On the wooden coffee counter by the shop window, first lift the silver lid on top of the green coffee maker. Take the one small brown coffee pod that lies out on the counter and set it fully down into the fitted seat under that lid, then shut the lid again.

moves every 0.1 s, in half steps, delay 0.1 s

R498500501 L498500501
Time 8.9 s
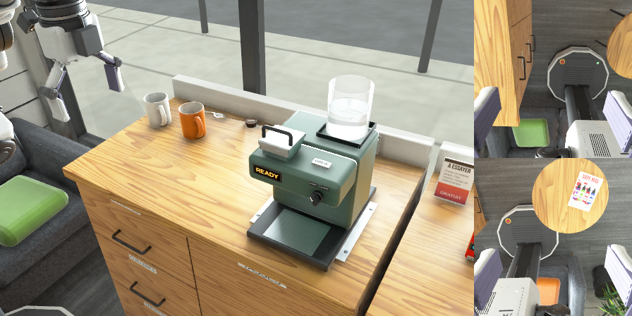C536 R369576291500600500444500417096e310556331 L438576394500600500444500417096e379556434

R497498503
R497496503
R498490501e506496495 Le500492500
R498486501e506490495
R497484503e506486495 Le495480503
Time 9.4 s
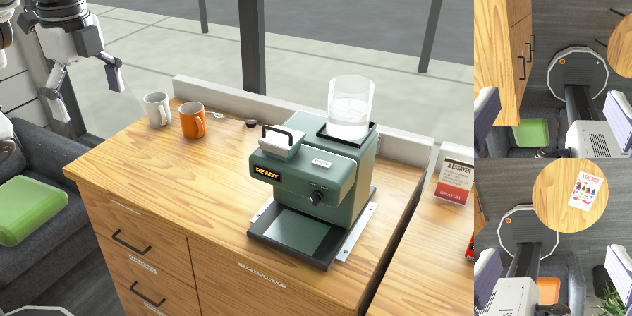C536 R369575291500600500444500417096e310556331 L438576394500600500444500417096e379555435

R497480503e506486495 L495500503e497478503
R498476501e507484496 Le495474503
R498474501e506480495 Le495470503
R498470501e506476495 Le495468503
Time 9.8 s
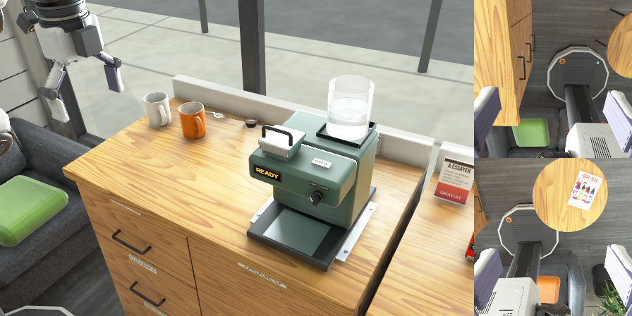C536 R369570292500600500444500417096e310552331 L438577394500600500444500417096e376549436

R498466501e506472495 Le495464503
R498464501e506468495 Le495460503
R495462503e506466495 Le497460503
R495458503e506464495 L498500501e498458501
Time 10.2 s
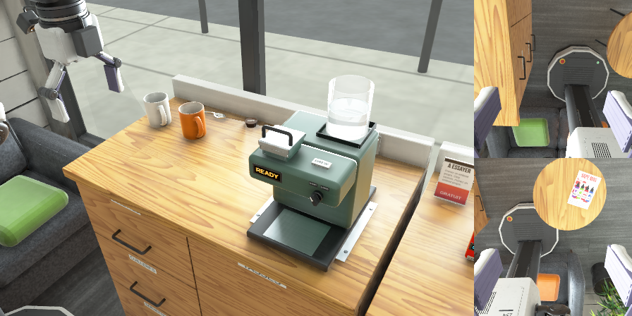C536 R369563291500600500444500417096e310545331 L438577394500600500444500417096e374541437

R498456501e507464496 Le499458502
R498456501e508462494 Le500456500
R498454501e508464494 Le502458501
R497452503e510464495 Le502458499
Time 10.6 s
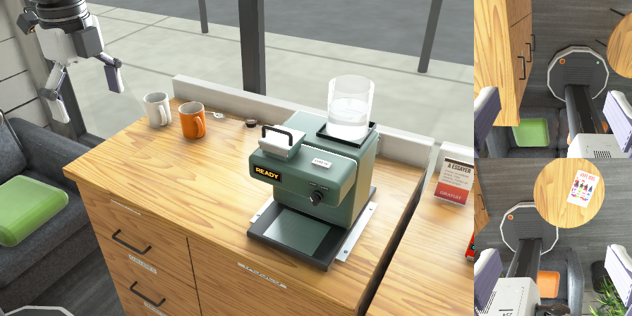C536 R368554291500600500444500417096e310536331 L438577394500600500444500417096e373531438

R497452503e510464495 Le505460497
R498452501e511466493 Le505460497
R498452501e511466493 Le506460495
R498454501e510464495 Le507460496
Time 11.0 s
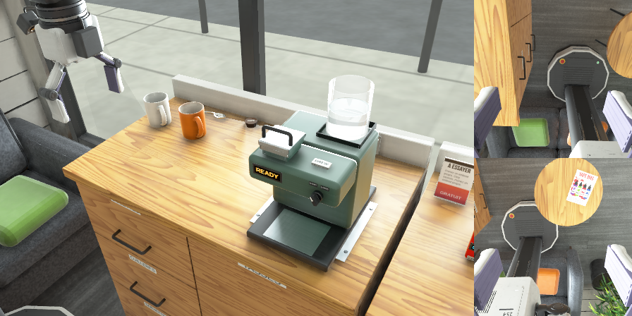C536 R369544292500600500444500417096e310527331 L438577394500600500444500417096e372522439

R497454503e508462494 Le508462494
R497454503e508462494 Le510462495
R497456503e507462496 Le510462495
R498458501e506462495 Le511462493
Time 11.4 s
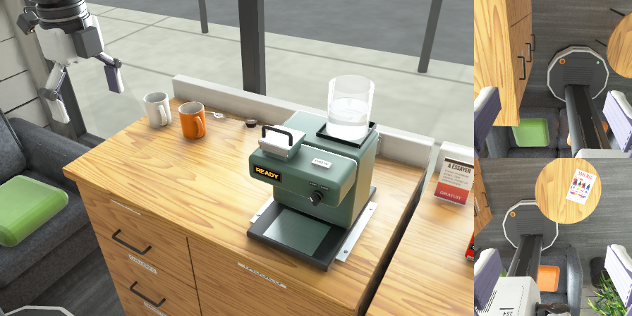C536 R369534292500600500444500417096e311518331 L438577394500600500444500417096e373513438

R496460501e505460497 Le512464493
R496460501e503458497 L498496501e512464493
R495462503e500456500 Le513464491
R497466503e502462499 Le513470491
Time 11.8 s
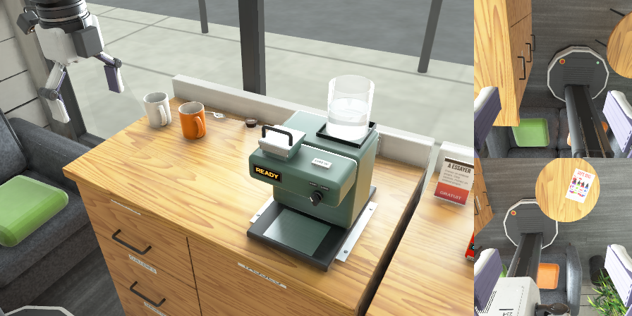C536 R369526291500600500444500417096e310509331 L438577394500600500444500417096e374504438

R497470503e506472495 Le512476493
R497474503e508482494 Le511482493
R498476501e508486494 Le510486495
R498480501e508488494 Le510488495
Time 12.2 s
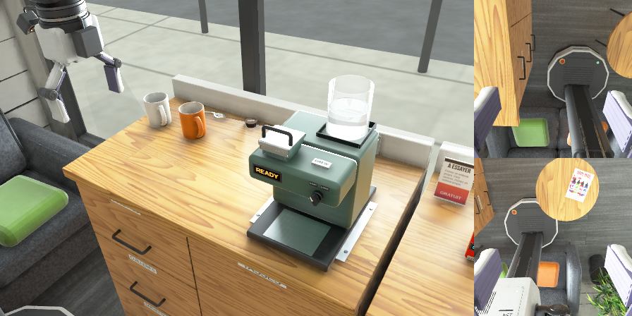C536 R369520292500600500444500417096e310501331 L438577394500600500444500417096e375498437

R495484503e508492494 L498496501
R495488503e508496494
R495492503e508500494
hold
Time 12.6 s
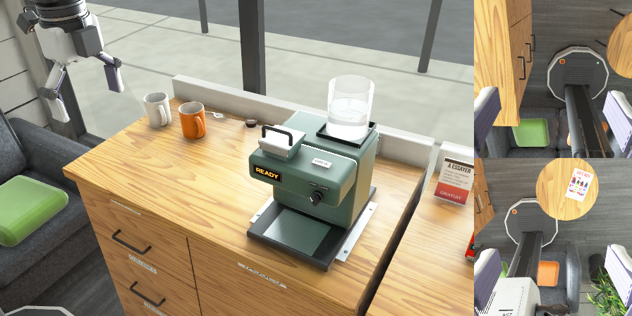C536 R369517292500600500444500417096e309498331 L438576394500600500444500417096e376495436

hold
R498498501
hold
hold
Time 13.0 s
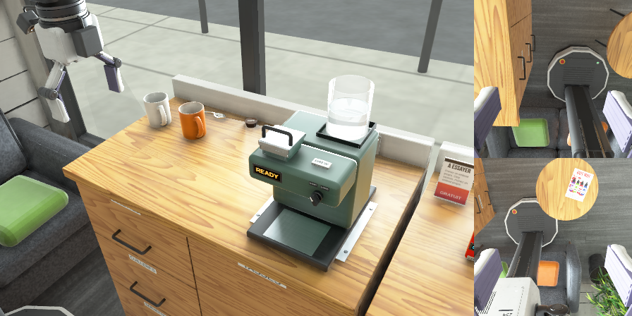C536 R369517291500600500444500417096e310497331 L438577394500600500444500417096e376495436

hold
L517502507500486494500
L538506512498470487500
L556512517498464485500
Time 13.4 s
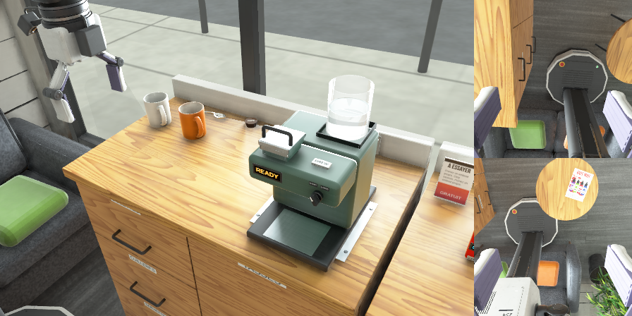C536 R368517291500600500444500417096e310498331 L440577395503600500450502414096e376495437

L567516520499462483500
L573520520499462483500
L575522521499462483500
L573522520499464481500
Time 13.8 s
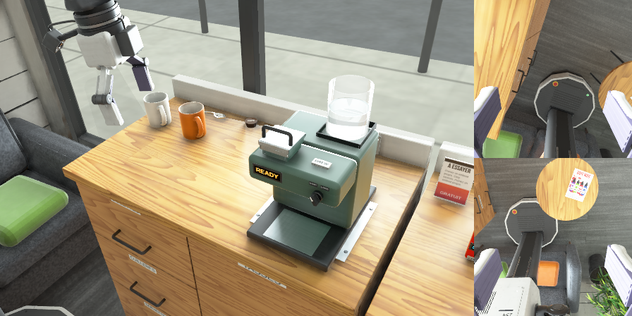C536 R369517291500600500444500417096e310498331 L455581398513599501475504403096e384499439

L571524519498464480500
L570524519499462481500
L571526519499462481500
L572530517499462481500
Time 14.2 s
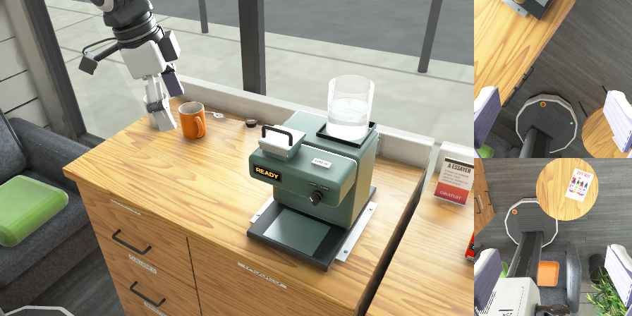C536 R369517292500600500444500417096e309497331 L470586402524597506502505400096e393505439

L572532517499464481500
L570532517499464481500
L568532518499462481500
L564532517498462480500
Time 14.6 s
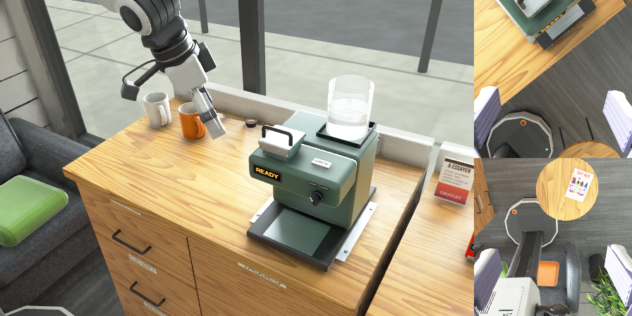C536 R369517291500600500444500417096e310497331 L486593406533594512529503404096e402514437

L559534518498462480500
L551534519499464481500
L544532520499464481500
L538530518499462481500
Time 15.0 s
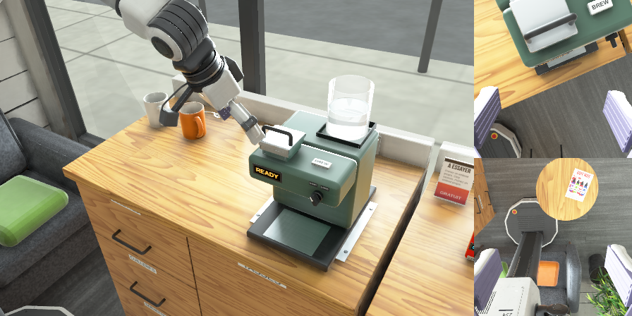C536 R369517292500600500444500417096e309497331 L498601409539590521553497416096e409525434

L531530516499462481500
L523526515499464481500
L515520513499466483500
L506508508499478489500
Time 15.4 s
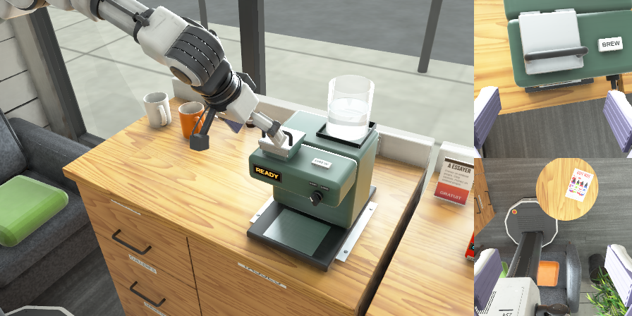C536 R369517292500600500444500417096e309497331 L505607413542585531573488433096e414534431

L499502504
hold
hold
hold
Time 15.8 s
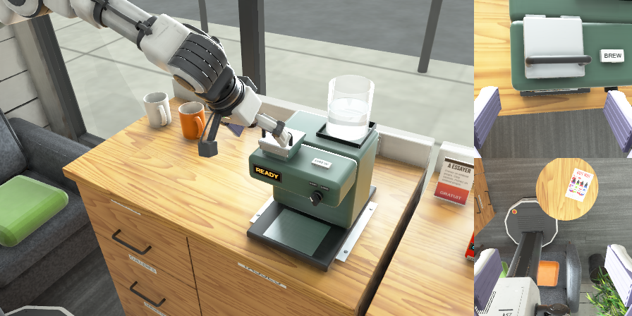C536 R369517292500600500444500417096e309497331 L505608413543584534577486438096e415537429

hold
hold
L493496502
hold
hold
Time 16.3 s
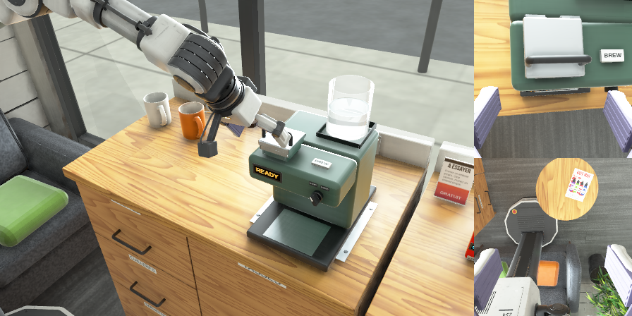C536 R369517291500600500444500417096e309497331 L505608413543584534577486438096e414537429

hold
hold
hold
L510518509
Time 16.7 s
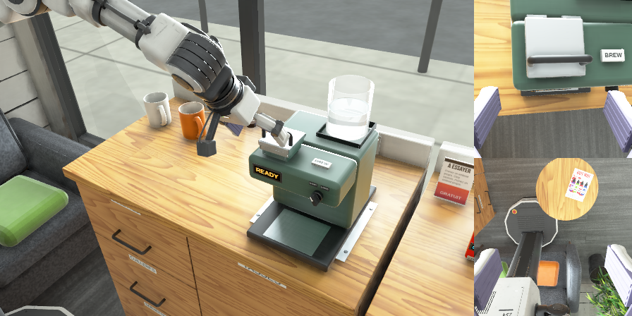C536 R369517292500600500444500417096e309497331 L505608413543584534577486438096e414536430

L521536515
L524542518500502500500
L519532514
L510520509
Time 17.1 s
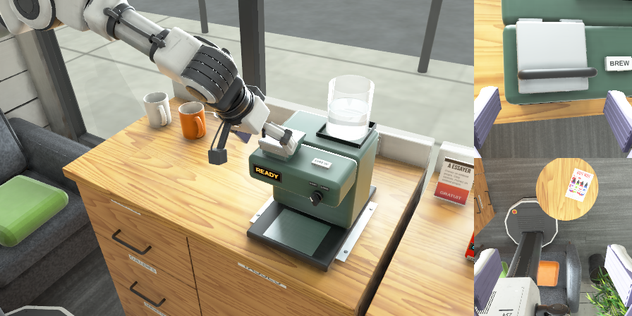C536 R369517291500600500444500417096e309497331 L510615416543584534577486437096e417543430

L502510507
hold
hold
hold
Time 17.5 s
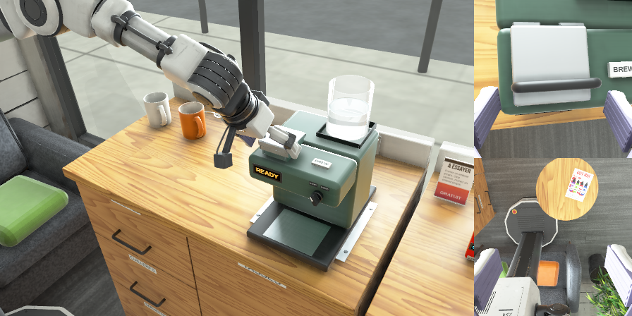C536 R369517292500600500444500417096e309497331 L511617417543584534576486437096e419546431

L496498501501500498473
hold
L496498501500500500500
hold
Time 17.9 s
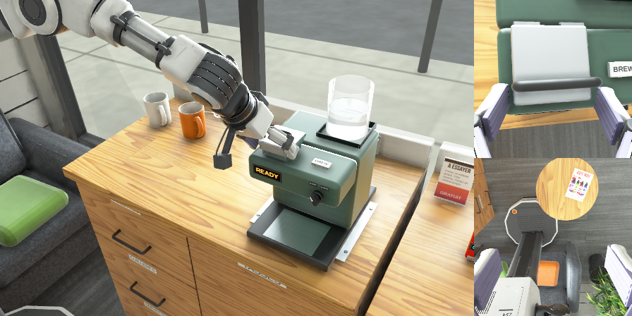C536 R369517292500600500444500417096e309497331 L511617417544583534576486437072e419545431

L498496501
L499486504501500498500
L500472508503500497496
L504458514506502495500
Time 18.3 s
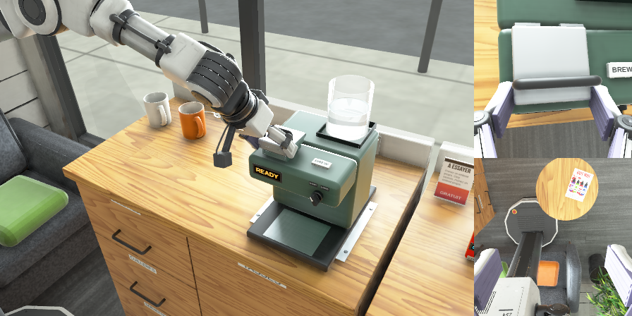C536 R369517291500600500444500417096e309497331 L511616417544583534577485438072e419545431

L507450519507502496500
L513448525510502495500
L518452530511502493500
L522458538509502492500
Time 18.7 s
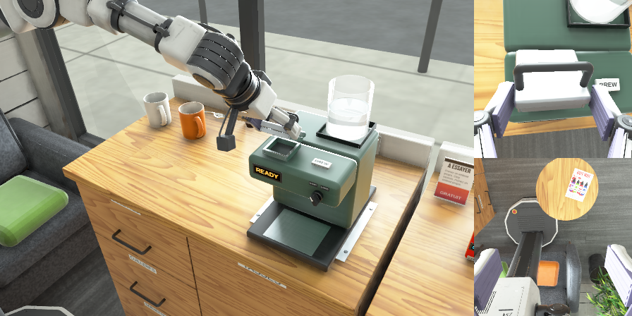C536 R369517291500600500444500417096e309497331 L513607421546580538576486437072e418543432

L525468541508502494507
L525476543509504492506
L523486542509504492500
L521494535506504493500
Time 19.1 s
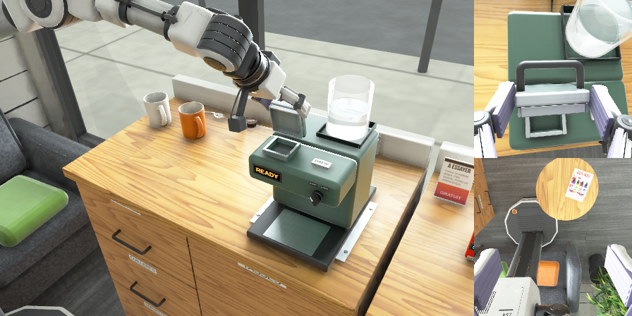C536 R369517291500600500444500417096e309497331 L519601429548577543576487437072e420544435

L516500530506504495500
L511502524504502495500
L507502519
hold
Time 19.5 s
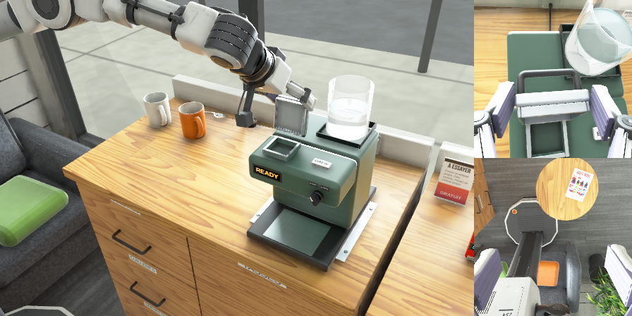C536 R368517291500600500444500417096e309497331 L522600433551574544575488435072e421546437

L503502511501500498500
hold
R500498508
hold
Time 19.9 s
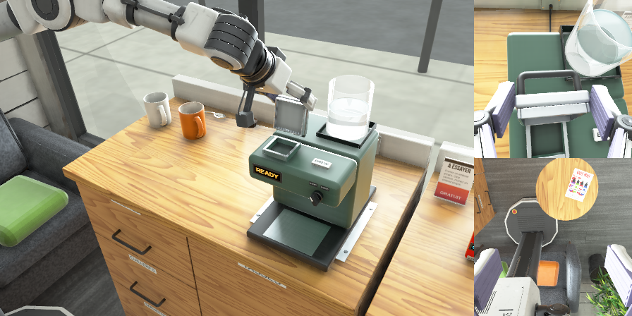C536 R368517291500600500444500417096e309497331 L522600434551574545575488435072e421546437

L501502511501500498515
hold
hold
R498500506
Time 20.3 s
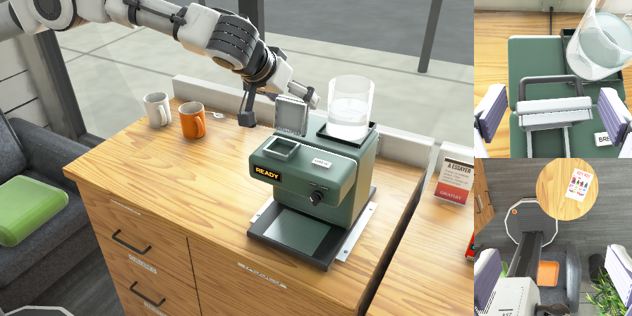C536 R369517291500600500444500417096e309497331 L523601435551573545575488435087e421546438

L486486492
L470466481
L455454482500500500500
L443456508499498502500
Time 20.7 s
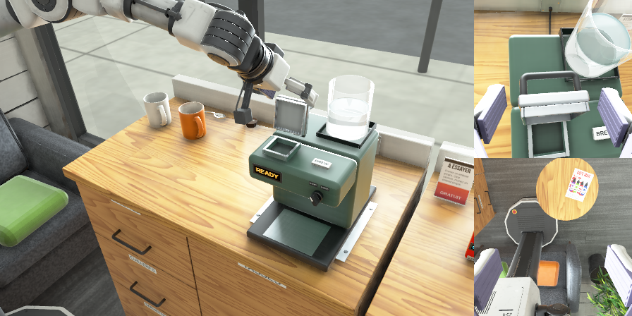C536 R369517292500600500444500417096e309497332 L520597433552573545575487435087e420542438

L442470545
L447486580501496504500
L454506597500496506500
L462522606
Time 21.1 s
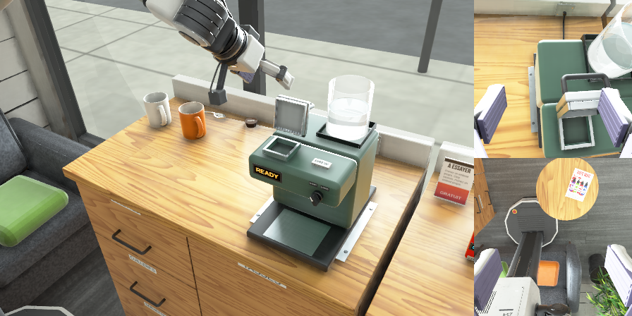C536 R368517292500600500444500417096e309497331 L509592443550574546576488436087e414526446

L467530603500498506473
L470532600
R494500498 L473536596501496504500
L475542597501496504500
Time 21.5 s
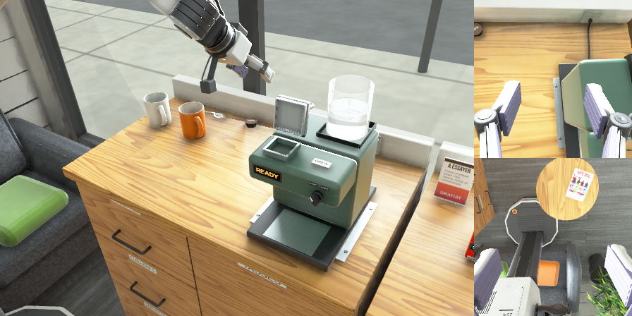C536 R369517292500600500444500417096e310498331 L504599464548575545576490436060e413521466

L476548595501496504500
L478552594501498504500
L479558592501498504500
R494500498 L477560589501496504500
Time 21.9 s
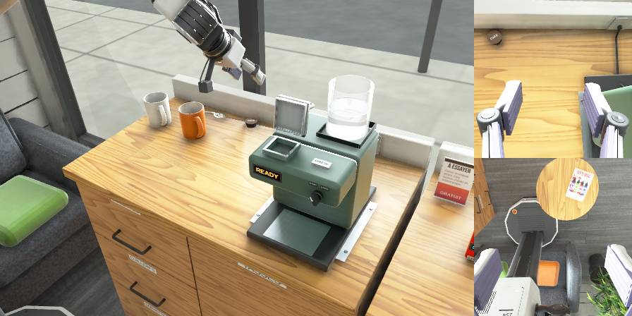C536 R369517292500600500444500417096e310497331 L500610483544577546577493437060e413526485

L477564585
R494500498 L478566581503498503500
L478570579503498505500
L479572577
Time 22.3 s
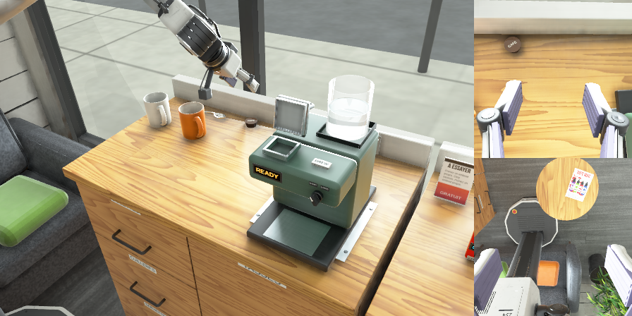C536 R369517292500600500444500417096e310498331 L496624501542578547579495438060e412536501

L483574572501498502500
L483578570501496504500
L485584564
L489586557501498502500
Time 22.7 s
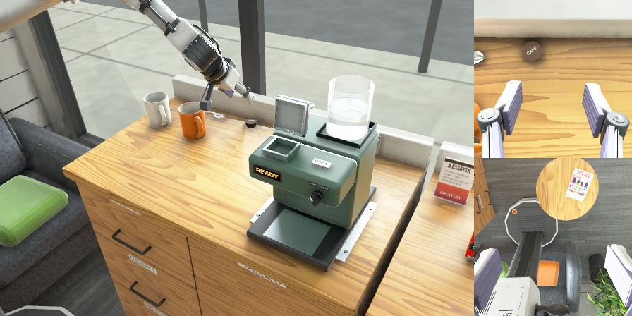C536 R369517292500600500444500417096e310498331 L493641516538579548580498440060e412548511

L494582548501498502500
L496576541
L500564534499500502500
L505550526499500502500
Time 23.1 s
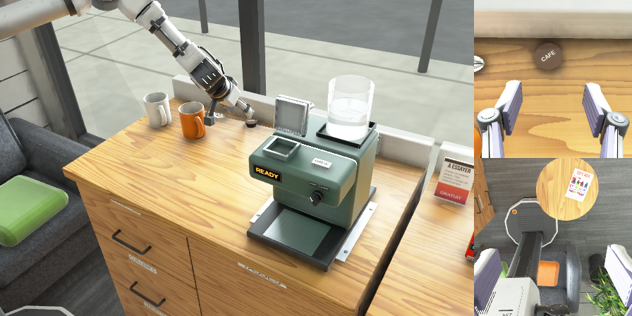C536 R369517292500600500444500417096e310498331 L492658527536579549581500441060e416558509

L506530514
L501512504
hold
hold
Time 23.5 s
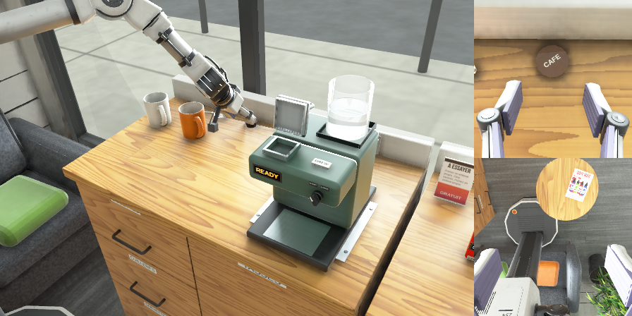C536 R369517292500600500444500417096e310498331 L494664530535580549581500441060e420563504

hold
hold
hold
hold
hold
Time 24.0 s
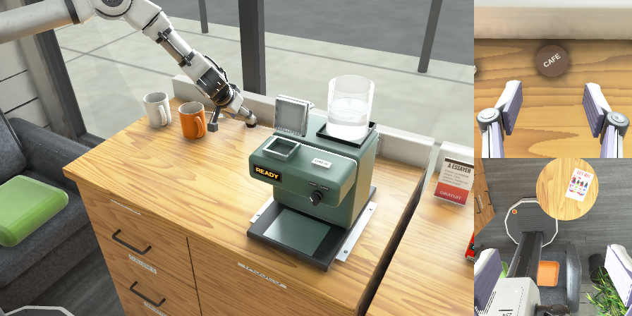C536 R369517292500600500444500417096e310498331 L494664530535580549581500441060e420563504

hold
L509508519
L521522540
L525526543500500500500
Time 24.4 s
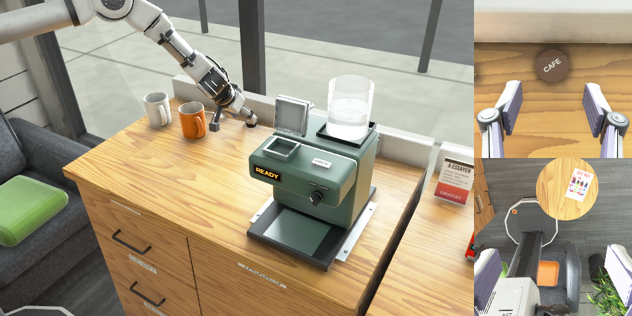C536 R368517292500600500444500417096e310498331 L495666532535580549581500441060e420564503

L519520533
L514512523
L507504517
L502500509
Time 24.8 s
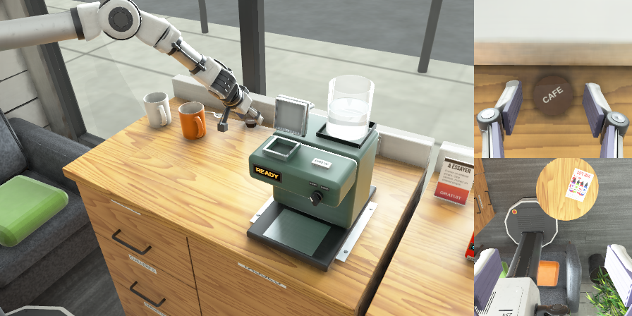C536 R369517292500600500444500417096e310498331 L500671539535580549581501441060e423573499

L498498501
hold
hold
L496496499500500500473
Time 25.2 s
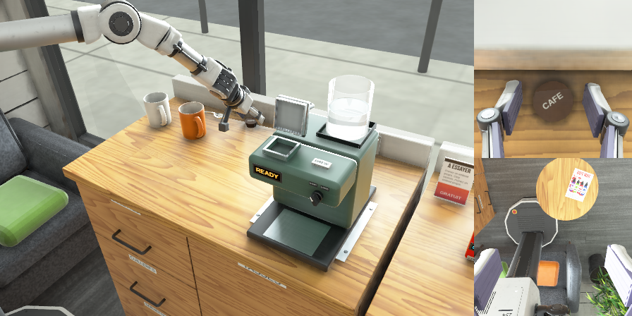C536 R369517292500600500444500417096e310498331 L501671540535580549581500441060e423575498

hold
hold
hold
L494492498
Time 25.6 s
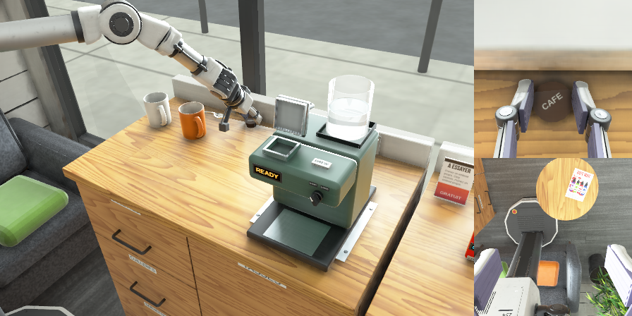C536 R369517292500600500444500417096e310498331 L501671540535580549581501441038e423576498

L494478498501500498493
L492458498500500500504
L493438496500500500500
L493428496
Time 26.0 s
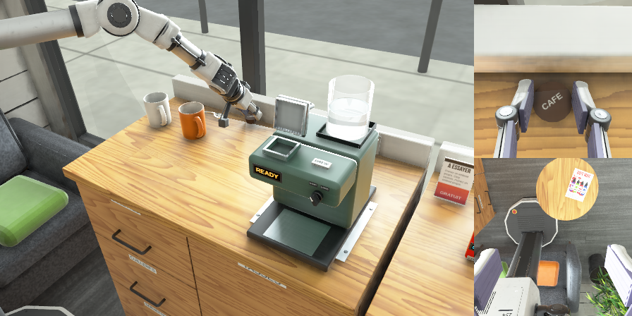C536 R369517292500600500444500417096e310498331 L501666540535580549581500441038e422572500

L495432494
L496444493
L495468494
hold
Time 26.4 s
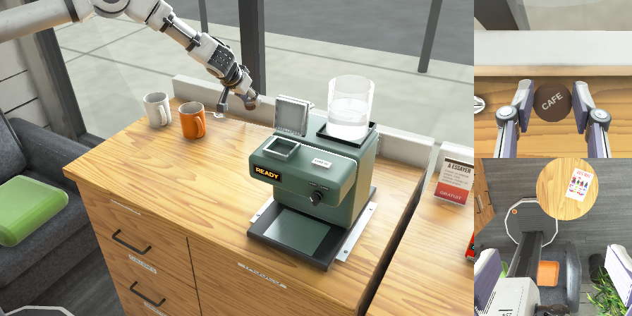C536 R369517292500600500444500417096e310498331 L501653538535580549581500441038e418562507

hold
hold
hold
hold
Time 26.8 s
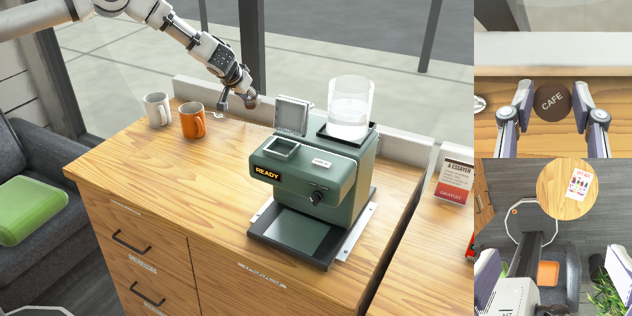C536 R369517292500600500444500417096e310498331 L501653538535580549581501441038e418562507

hold
L494494498
hold
hold
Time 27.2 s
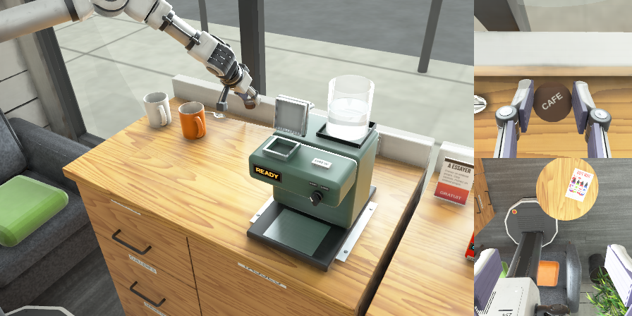C536 R369517292500600500444500417096e310498331 L501653538535580549581500441038e418562507

hold
L491474487
L490450470500502500500
L487432446
L480426427500504500500
